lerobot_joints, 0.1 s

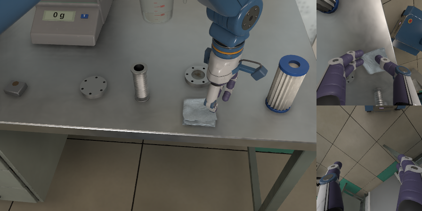R joints 117 0 66 0 -50 -90, 659 -225 92, 0 0 -100, 0 100 0, 126, tips 0 -75 146, 12 74 147, -12 74 147. L joints 116 2 75 -1 -40 18, 623 242 44, -1 0 -100, -94 -33 1, 26, tips 0 22 145, 12 -21 147, -12 -20 146. Torso joints 783. Camera 252 -32 565, 38 52 -77, 78 -63 -4
{"right_j1.pos": 117.0, "right_j2.pos": 0.0, "right_j3.pos": 65.9, "right_j4.pos": 0.0, "right_j5.pos": -50.3, "right_j6.pos": -90.0, "right_grip.pos": 100, "right_thumb_x.pos": 0.0, "right_thumb_y.pos": -74.9, "right_thumb_z.pos": 145.6, "right_index_x.pos": 11.5, "right_index_y.pos": 73.6, "right_index_z.pos": 146.7, "right_middle_x.pos": -11.5, "right_middle_y.pos": 73.6, "right_middle_z.pos": 146.7, "left_j1.pos": 116.2, "left_j2.pos": 2.3, "left_j3.pos": 75.2, "left_j4.pos": -1.4, "left_j5.pos": -40.3, "left_j6.pos": 18.4, "left_grip.pos": 20, "left_thumb_x.pos": 0.0, "left_thumb_y.pos": 22.1, "left_thumb_z.pos": 145.5, "left_index_x.pos": 11.5, "left_index_y.pos": -21.1, "left_index_z.pos": 146.5, "left_middle_x.pos": -11.5, "left_middle_y.pos": -20.5, "left_middle_z.pos": 146.2, "t1.pos": 782.7}

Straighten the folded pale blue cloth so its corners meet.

{"right_j1.pos": 117.0, "right_j2.pos": 0.0, "right_j3.pos": 65.8, "right_j4.pos": 0.0, "right_j5.pos": -50.3, "right_j6.pos": -90.0, "right_grip.pos": 100, "right_thumb_x.pos": 0.0, "right_thumb_y.pos": -74.9, "right_thumb_z.pos": 145.6, "right_index_x.pos": 11.5, "right_index_y.pos": 73.6, "right_index_z.pos": 146.8, "right_middle_x.pos": -11.5, "right_middle_y.pos": 73.6, "right_middle_z.pos": 146.8, "left_j1.pos": 115.3, "left_j2.pos": 2.3, "left_j3.pos": 74.0, "left_j4.pos": -1.0, "left_j5.pos": -41.1, "left_j6.pos": 18.2, "left_grip.pos": 21, "left_thumb_x.pos": 0.0, "left_thumb_y.pos": 22.4, "left_thumb_z.pos": 145.6, "left_index_x.pos": 11.5, "left_index_y.pos": -20.9, "left_index_z.pos": 146.1, "left_middle_x.pos": -11.5, "left_middle_y.pos": -20.5, "left_middle_z.pos": 146.3, "t1.pos": 782.6}
